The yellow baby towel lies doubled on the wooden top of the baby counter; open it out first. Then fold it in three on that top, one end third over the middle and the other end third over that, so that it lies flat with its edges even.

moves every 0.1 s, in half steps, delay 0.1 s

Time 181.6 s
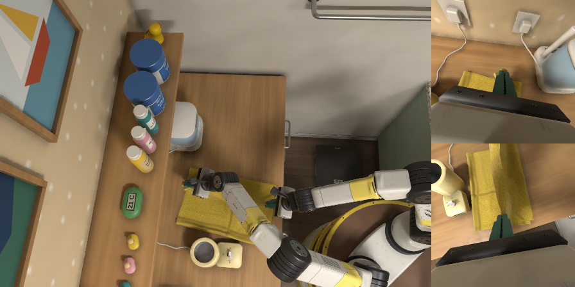C571 R519874309458590508520500598002e625770304 L436875332436575515523500597002e530796253

R509460525 L509462525500500503500
R509460525499500499500 L509464525501500504500
R509462525 L510464527
R508464524 L508464524
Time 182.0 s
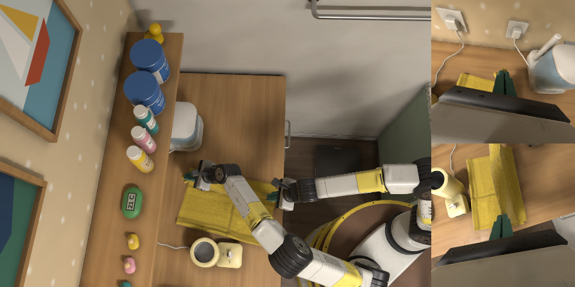C571 R521865314458591508520501598002e630768307 L438867338434574516523500597002e531796256

R506464523 L509464525500502503500
R506464525501502499500 L509464525501502504500
R508462527 L510464527
R509462531 L509466525500500503500
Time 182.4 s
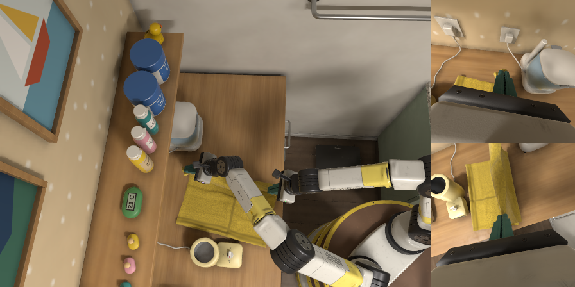C571 R521857320459591508521500598002e633768308 L439860344433572517524500597002e532795259

R509464531499500499500 L509470525500500503500
R510466527 L509470525501502504500
R510474521 L509476520
R507482513 L507482513
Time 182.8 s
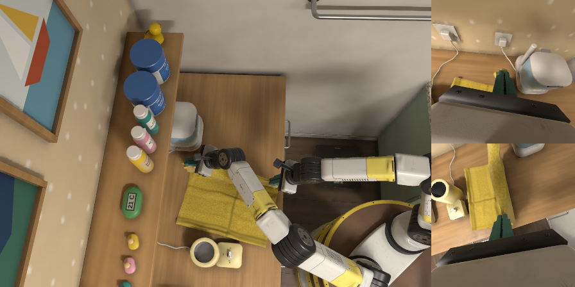C571 R523850326460591508521501598002e636767309 L440853349432571518525500597002e534795263

R503494503 L503494503
R500504494 L500504494
R498516484 L498514484e489508492
R497522477 L497518477500498497500
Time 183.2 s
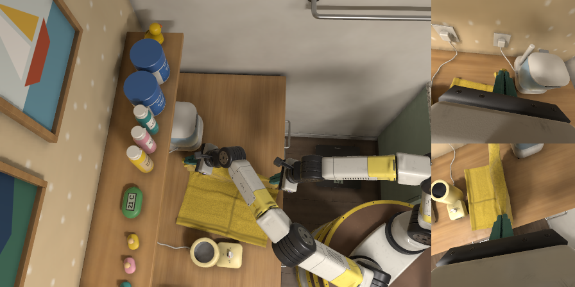C571 R523850326460591508521501598002e636767310 L440853350432571518525500597002e534795264

R495524473501500501500 L497522475
R498524473 L498522473
R498524473 L498520473499500499500
R498524473 L498520476499498496500
